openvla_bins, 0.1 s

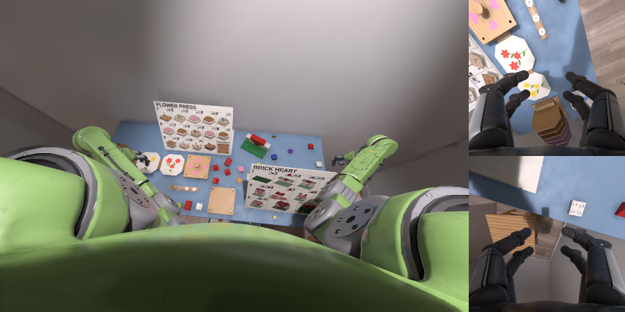R 564 70 832, 0 42 91, -22 -89 41, 48, tips 18 -32 147, 18 32 147, -18 32 147, -18 -31 147. L -443 57 716, 0 42 91, -54 76 -35, 58, tips 19 37 146, 18 -37 147, -18 -37 147, -18 37 146. Base. Camera 1666, 0 -42 -91

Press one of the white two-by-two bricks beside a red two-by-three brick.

122 120 139 129 131 135 96 128 128 128 128 128 128 128 128 128 128 128 128 128 128 128 128 128 128 116 128 128 128 128 128 128 128 128 128 128 128 128 128 128 128
